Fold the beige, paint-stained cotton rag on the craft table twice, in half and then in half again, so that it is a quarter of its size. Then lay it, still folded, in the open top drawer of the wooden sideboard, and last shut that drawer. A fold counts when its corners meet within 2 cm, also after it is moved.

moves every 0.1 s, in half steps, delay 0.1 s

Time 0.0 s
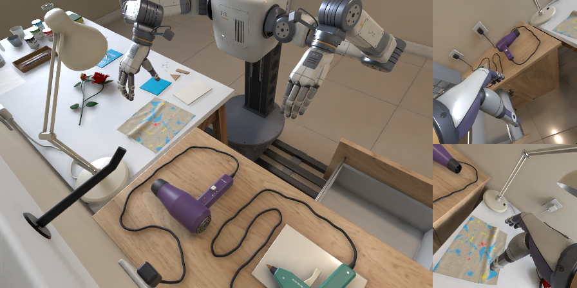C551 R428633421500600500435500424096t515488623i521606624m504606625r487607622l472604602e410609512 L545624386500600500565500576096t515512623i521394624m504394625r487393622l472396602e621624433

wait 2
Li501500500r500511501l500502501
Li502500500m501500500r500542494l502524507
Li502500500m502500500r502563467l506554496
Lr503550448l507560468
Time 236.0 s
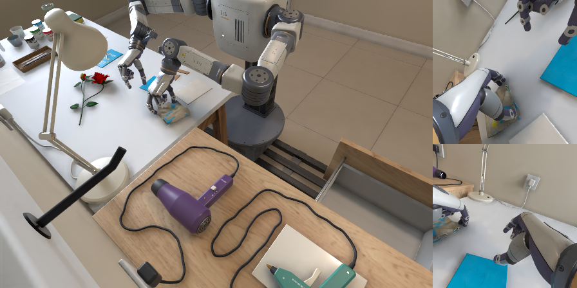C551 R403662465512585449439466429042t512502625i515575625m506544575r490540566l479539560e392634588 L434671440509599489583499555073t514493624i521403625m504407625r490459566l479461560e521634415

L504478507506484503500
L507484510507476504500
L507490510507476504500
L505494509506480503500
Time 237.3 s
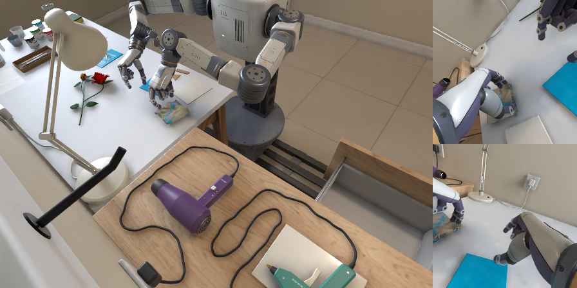C551 R403662465512585449439466429042t512502625i515575625m506544575r490540566l479539560e392634588 L435665443506600496571499571053t515484624i522414626m503417626r490459566l479461560e518633417

Li499512499m501511497
Li500508499m501511496
Lm500511496
Li500502500m500510495
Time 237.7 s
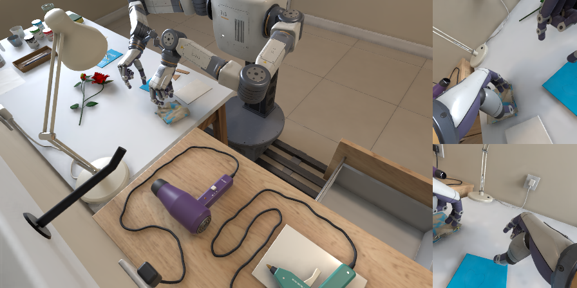C551 R403662465512585449439466429042t512502625i515575625m506544575r490540566l479539560e392634588 L435665443506600496571499571037t515483624i521428625m504433621r490459566l479461560e518633417

Lm500510495
Lm501509494
Lm501509494
R499500501 Lm500509493
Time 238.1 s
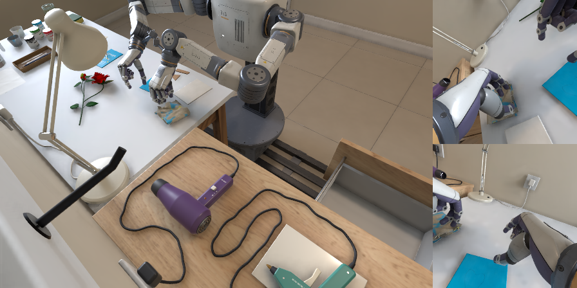C551 R403662465512585449439466429042t512502625i515575625m506544575r490540566l479539560e392634588 L435665443506600496571499571030t515483624i521430625m505446615r490459566l479461560e518633417

R491500508 L503506500m500508493
R485500514 L506514503m500508493
R488500511 L506518503499500501500m501507493
L504520502496500504500m500507492e506504497
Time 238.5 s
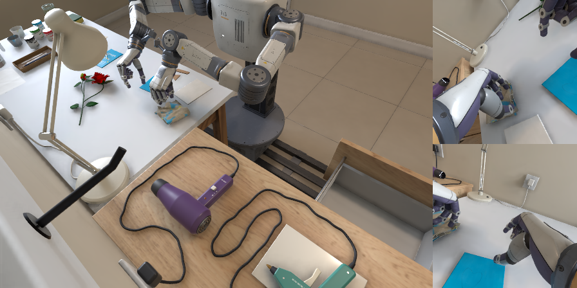C551 R401662466512585449439466429042t512502625i515575625m506544575r490540566l479539560e393634590 L436667443506600496571499571024t515483624i521430625m505457606r490459566l479461560e519634417

L501518501494500505500m500506492
L501516501494500505500m500506492
L501512501m500505492
L500510500m500505491
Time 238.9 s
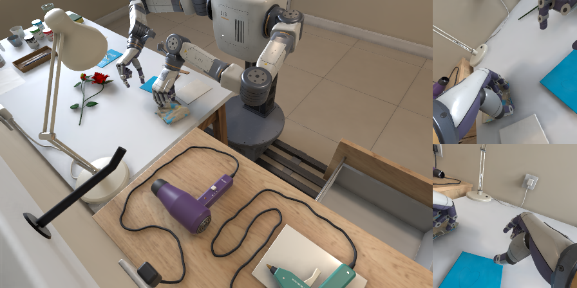C551 R400662467512585449439466429042t512502625i515575625m506544575r490540566l479539560e393634591 L436670443502600492571504571020t515483624i521430625m505465596r490459566l479461560e520636416

L500506500m500503492
Lm500502494
Lm500500495
Lm500499496
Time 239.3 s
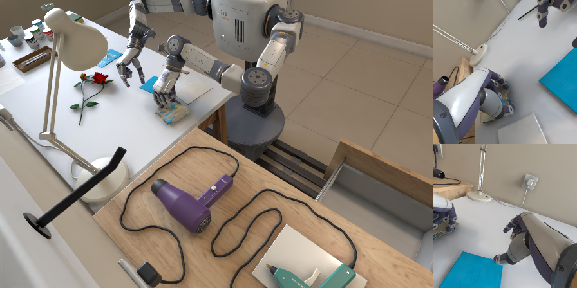C551 R401662467512585449439466429042t512502625i515575625m506544575r490540566l479539560e393634591 L436671444502600492571505571018t515483624i521430625m505470585r490459566l479461560e520636416

Li500492500m500499497
Lm500499497
Li500491500m500499497
Lm500499497
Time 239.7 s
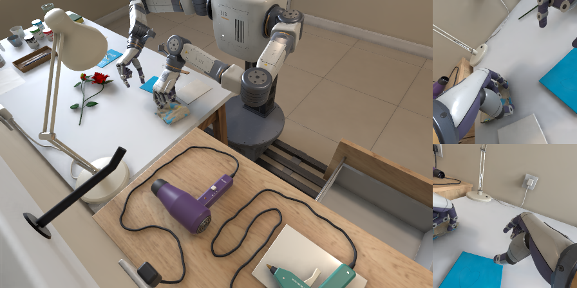C551 R401662467512585449439466429042t512502625i515575625m506544575r490540566l479539560e393634591 L436671444502600492571504571021t515483624i521425625m505469581r490459566l479461560e520636416

Lm500498497
Lm500498497
Lm500498497
Lm500498497
Lm500498497
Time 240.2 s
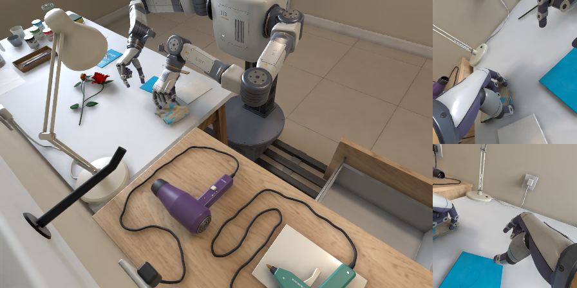C551 R401662467512585449439466429042t512502625i515575625m506544575r490540566l479539560e393634591 L436671444502600492571504571025t515483624i521421625m505466574r490459566l479461560e520636416

hold
hold
L497500497510500490500
L495496494520500481500
L495494494522500479500
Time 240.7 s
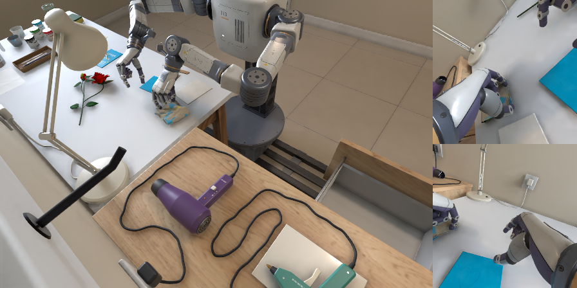C551 R401662467512585449439466429042t512502625i515575625m506544575r490540566l479539560e393634591 L436671443507600497571498571025t515483624i521421625m505464572r490459566l479461560e520636416

L497494497516500482500
L499490499509500489500
L500484500
L509478497498496504500
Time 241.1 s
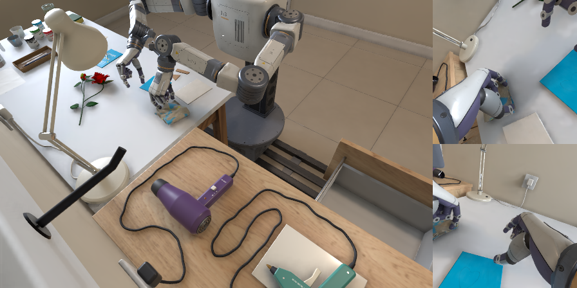C551 R400662467512585449439466429042t512502625i515575625m506544575r490540566l479539560e393634591 L436669443517598507570483570026t515483624i521420625m505464572r490459566l479461560e517635418

L517474495494492511500
L524476488494490514500
L530482483494492511500
L527490482496494507500e532494484
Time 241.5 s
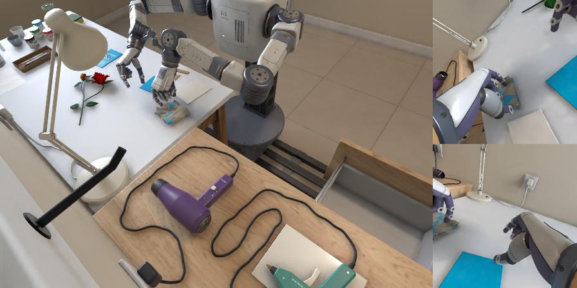C551 R401662467512585449439466429042t512502625i515575625m506544575r490540566l479539560e393634591 L440664441509600504567491574026t515483624i521420625m505464572r490459566l479461560e520633416

L519496488
L510498493
hold
hold
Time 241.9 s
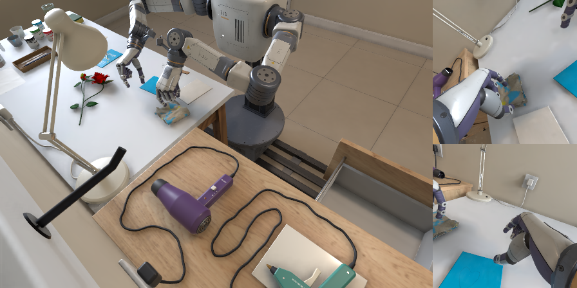C551 R400662467512585449439466429042t512502625i515575625m506544575r490540566l479539560e393634591 L443663439507600503565494575026t515483624i521420625m505464572r490459566l479461560e525633413

hold
Lt502490500i501506501
Li502505501
Lt501492500i501505501
Li500505501
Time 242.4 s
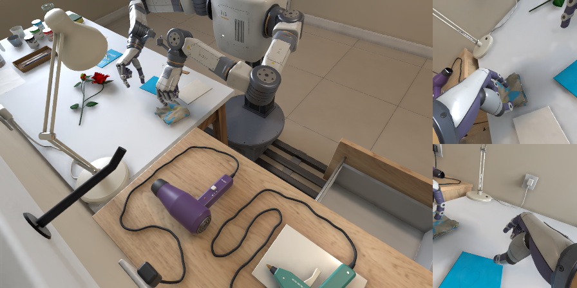C551 R401662467512585449439466429042t512502625i515575625m506544575r490540566l479539560e393634591 L443663439507600503565493575015t516475624i522425626m505464572r490459566l479461560e525633413

Li500505501
Li500506500
Li499507500
Li499508499
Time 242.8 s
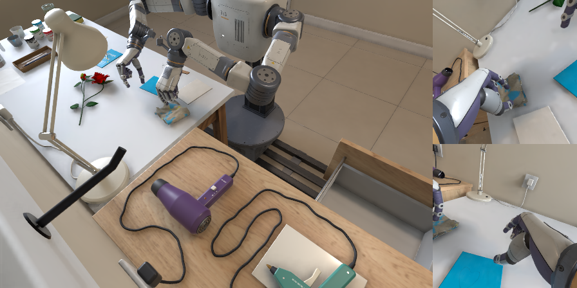C551 R401662467512585449439466429042t512502625i515575625m506544575r490540566l479539560e393634591 L443663439507600503565493575010t516473624i522431627m505464572r490459566l479461560e525633413

Li499508499
Li499508498
hold
hold
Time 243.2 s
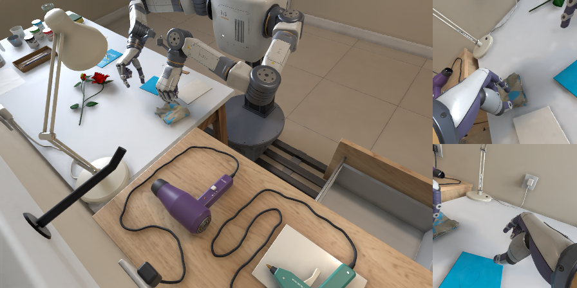C551 R401662467512585449439466429042t512502625i515575625m506544575r490540566l479539560e393634591 L443663439507600503565493575005t516473624i521441626m505464572r490459566l479461560e525633413

R497500500500498500500 L499502501496494504500
R496500501500496500500 L497504506491486508500
R496500504500494500500 L495506510486476511500e480476508
R496500504500492500500 L494506511483468514500e473456509
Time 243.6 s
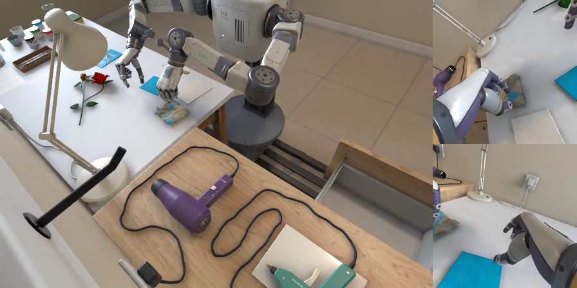C551 R400662467513585449440466428042t512502625i515575625m506544575r490540566l479539560e393634591 L443664440503600499560499580004t516473624i521443625m505464572r490459566l479461560e524633414

R496500504500490500500 L495506510481466515500e468448516
R493500504500490500500 L495506510481468515500e467446520
R496502504500492500500 L496508507484474512500e470450520
R497502503 L496506504488480508500e472464520
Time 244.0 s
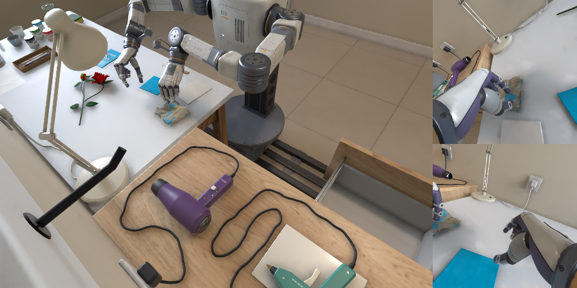C551 R399662468516585450445466424042t512502625i515575625m506544575r490540566l479539560e394632593 L441665441494599485539516591004t516473624i521443625m505464572r490459566l479461560e518623417

R497496500 L497500503493488504500
R500500500
L500500500500500500500
hold
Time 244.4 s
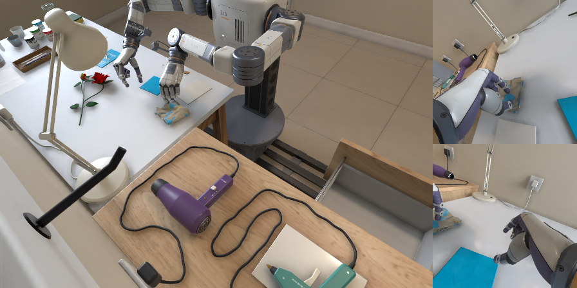C551 R399662468517585450446466423042t512502625i515575625m506544575r490540566l479539560e394633593 L441665442493598480532522592004t516473624i521443625m505464572r490459566l479461560e514618419

L500502500
L500508503e497494503
L500514506e494490505
L500514508501500499500e496488504
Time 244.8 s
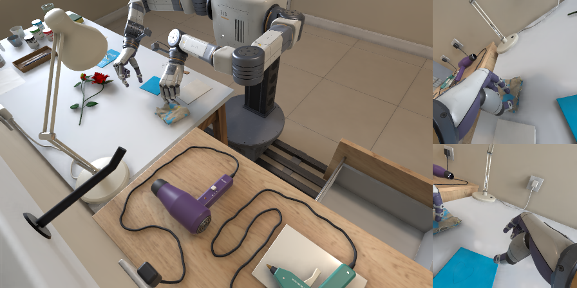C551 R399662468517585450446466423042t512502625i515575625m506544575r490540566l479539560e394632593 L441667442493598480532521592004t516473624i521443625m505464572r490459566l479461560e514618419

L501512507504500499500e498486504
L501510504507500499500
L501510504509500497500
L501510501510500496500
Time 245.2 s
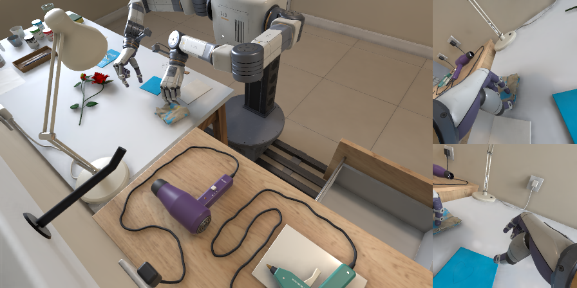C551 R399662468517585450446466423042t512502625i515575625m506544575r490540566l479539560e394633593 L441669443494598483532518593004t516473624i521443625m505464572r490459566l479461560e514616420

L500510500510500496500
L499508499510500496500
L499508499510500496500
L501506499509500497500
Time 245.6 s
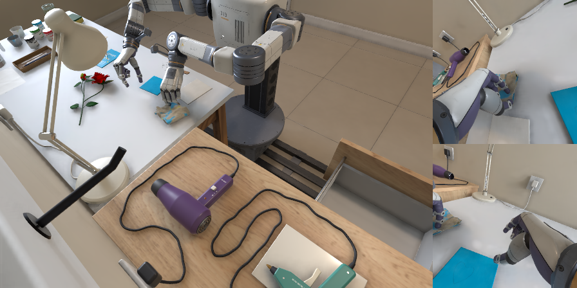C551 R399662468517585450446466423042t512502625i515575625m506544575r490540566l479539560e394633593 L441671444497600491532510594003t516472624i521443625m505464572r490459566l479461560e515617419

hold
L500504500
hold
L500504500500502500500
L501504499501512499500
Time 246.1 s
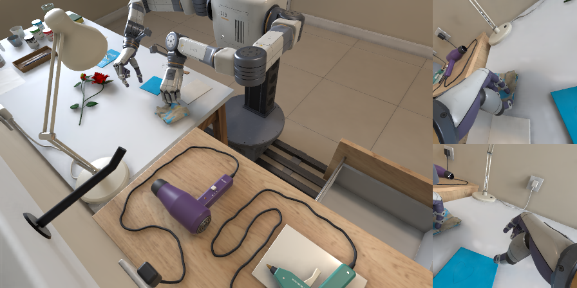C551 R399662468517585450446466423042t512502625i515575625m506544575r490540566l479539560e394633593 L441671444497600494532507594003t516471624i521443625m505464572r490459566l479461560e515618419

L501504499503520497500
L501504499503516497500
L501504499
L501504499500502500500
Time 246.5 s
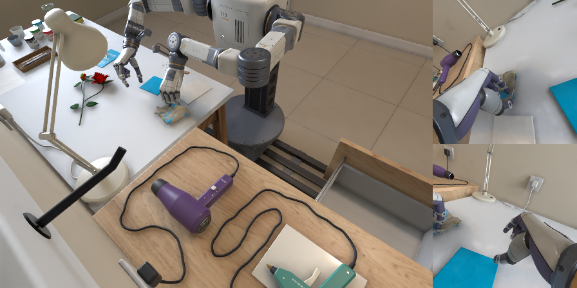C551 R399662468517585450446466423042t512502625i515575625m506544575r490540566l479539560e394633593 L441671444498600496542505591003t517472624i521443625m505464572r490459566l479461560e518618417

hold
hold
Lt499509501
hold
Lt499508500
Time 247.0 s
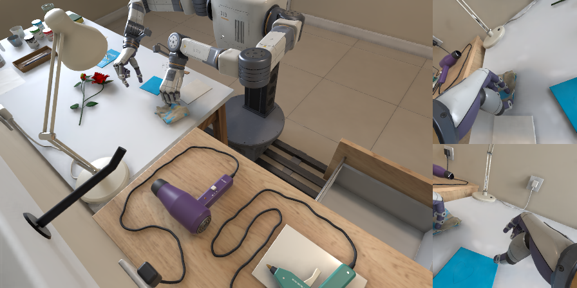C551 R399662468517585450446466423042t512502625i515575625m506544575r490540566l479539560e394633593 L441671443498600496542505591004t517473624i521443625m505464572r490459566l479461560e519618417

hold
hold
L500502500
hold
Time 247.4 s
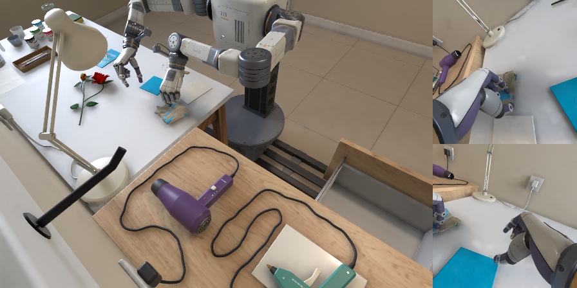C551 R399662468517585450446466423042t512502625i515575625m506544575r490540566l479539560e394633593 L441671443498600496542505591011t516480624i521443625m505464572r490459566l479461560e519618417

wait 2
L496502496
L493504490
L490504487
L490502487
L493502490
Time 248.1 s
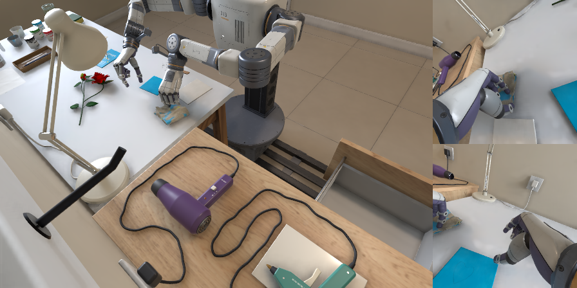C551 R399662468517585450446466423042t512502625i515575625m506544575r490540566l479539560e394633593 L440671442498600496542505590011t516481624i520444624m505464572r490459566l479461560e519618417

L496500496
L497494497
L499486496501498499500
L499478490509492497500
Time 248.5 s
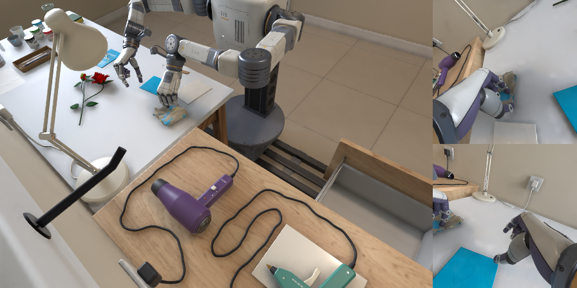C551 R399662468517585450446466423042t512502625i515575625m506544575r490540566l479539560e394633593 L439671441498600496542505590012t516481624i520444625m505464572r490459566l479461560e519618417

L498476483514486495500
L496482484510490496500e499490501
L496490490e497490503
Le499496501
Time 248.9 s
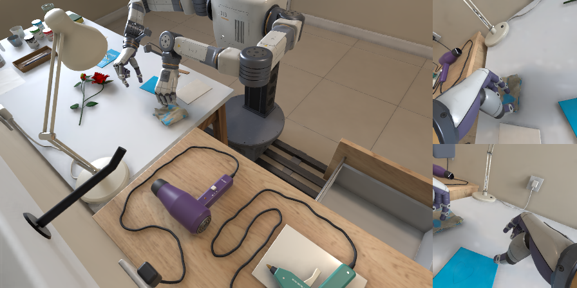C551 R399662468517585450446466423042t512502625i515575625m506544575r490540566l479539560e394633593 L439666438501600503536497593012t516481624i521443625m505464572r490459566l479461560e519617417

hold
hold
Lt501492500i500507498
hold
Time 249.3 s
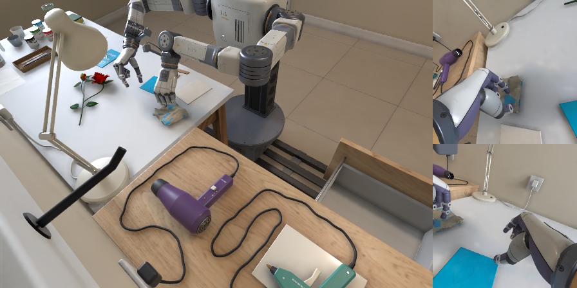C551 R399662468517585450446466423042t512502625i515575625m506544575r490540566l479539560e394633593 L438666438501600503536497593012t516480624i521443625m505464572r490459566l479461560e519616417

Li500506498
hold
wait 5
Li500493502
hold
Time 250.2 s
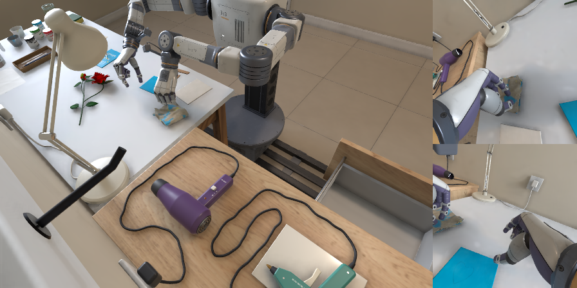C551 R399662468517585450446466423042t512502625i515575625m506544575r490540566l479539560e394633593 L439666438501600503536497593001t517473624i521450623m505464572r490459566l479461560e519616417

Li500493501
Li500493501
Li500493501
hold
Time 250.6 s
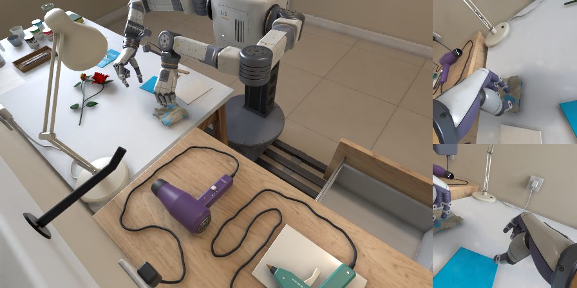C551 R399662468517585450446466423042t512502625i515575625m506544575r490540566l479539560e394633593 L439666438501600503536497593005t517473624i521440625m505464572r490459566l479461560e519616417

hold
hold
hold
L486500497499502501500
L471498492496502501500
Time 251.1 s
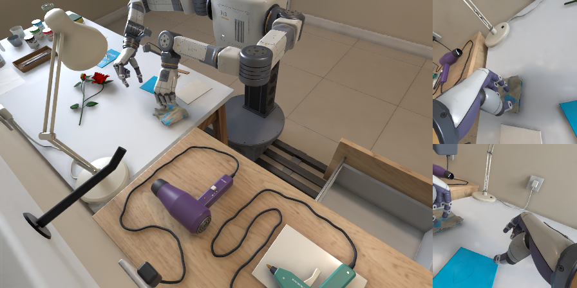C551 R399662468517585450446466423042t512502625i515575625m506544575r490540566l479539560e394633593 L438666438501600503536497593007t517473624i521437625m505464572r490459566l479461560e519616417

L456500489493504501500
L449502487491504503500
L459512489494504503500
L475520491497502503500
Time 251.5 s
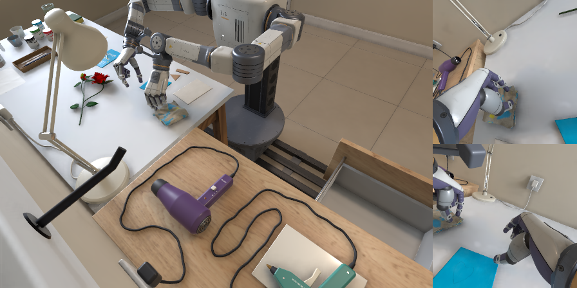C551 R399662468517585450446466423042t512502625i515575625m506544575r490540566l479539560e394633593 L429666435500600498539502592007t517473624i521437625m505464572r490459566l479461560e514617420

L489522494
L496520498e500502500
L500516500
L500510500
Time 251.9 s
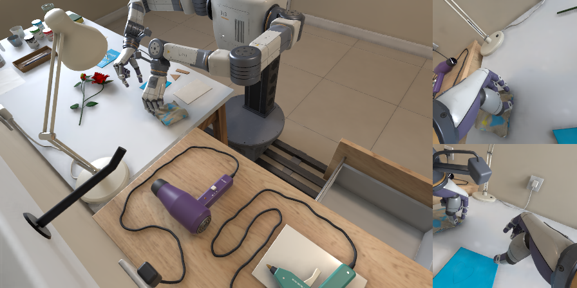C551 R399662468517585450446466423042t512502625i515575625m506544575r490540566l479539560e394633593 L427671434499600497539503592007t517473624i521437625m505464572r490459566l479461560e512618421

hold
hold
Lt500494500
Lt500492500
hold
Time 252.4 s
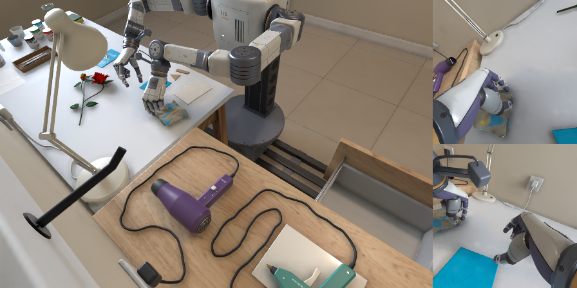C551 R399662468517585450446466423042t512502625i515575625m506544575r490540566l479539560e394633593 L427671434499600497539503592005t517470624i521437625m505464572r490459566l479461560e512619421

hold
hold
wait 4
L499500496511500495500
L497498494523500489500
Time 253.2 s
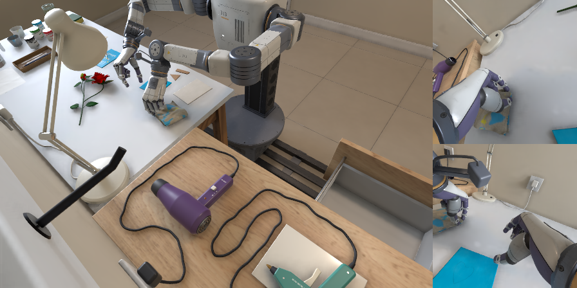C551 R399662468517585450446466423042t512502625i515575625m506544575r490540566l479539560e394633593 L427671434499600497539503592000t517465624i521437625m505464572r490459566l479461560e512619421

L497498494527500488500
L499496496526500489500
L499492496516500493500
L501488499504502499500
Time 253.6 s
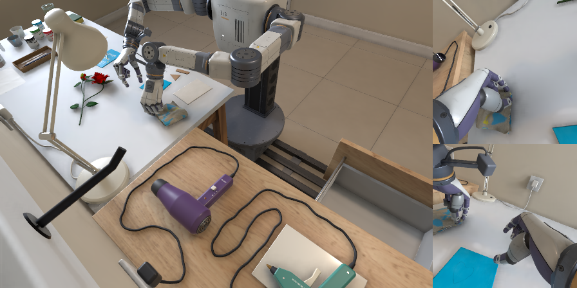C551 R399662468517585450446466423042t512502625i515575625m506544575r490540566l479539560e394633593 L427671434506599515538484591000t517465624i521437625m505464572r490459566l479461560e512620421

L511480503494508503500
L525472504490516507500
L544470500486522508500
L557474499486524508500
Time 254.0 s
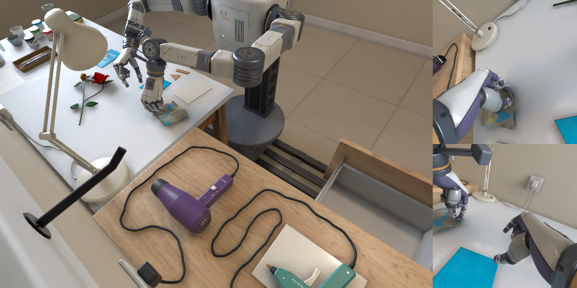C551 R399662468517585450446466423042t512502625i515575625m506544575r490540566l479539560e394633593 L429667434506599513544485589000t517465624i521437625m505464572r490459566l479461560e515619419

R500500500500498500500 L551484499490516504500
L535492500
L516498499e514492495
L504500499
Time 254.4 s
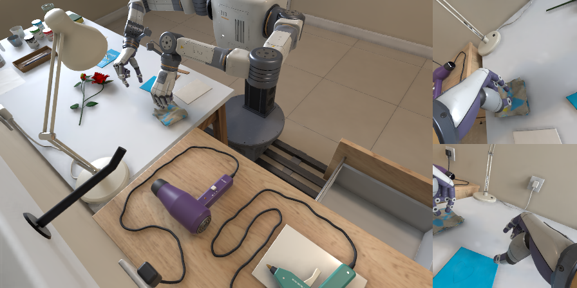C551 R399662468517585450447466423042t512502625i515575625m506544575r490540566l479539560e394632594 L439663433503600505554494584000t517465624i521437625m505464572r490459566l479461560e526617414

hold
hold
Lt500509500i500494500
Lt499510500
Li500493500
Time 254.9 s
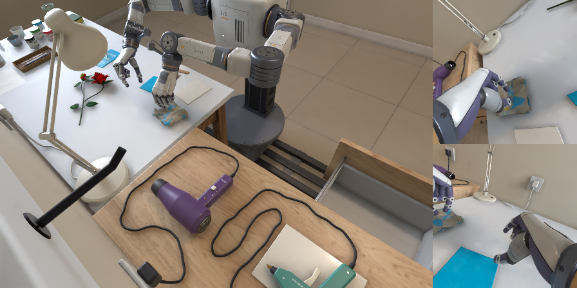C551 R399662468517585451447466423042t512502625i515575625m506544575r490540566l479539560e394632594 L440663433504600505554493584002t517467624i521435625m505464572r490459566l479461560e526616413

Lt500504500i500495500
hold
hold
hold
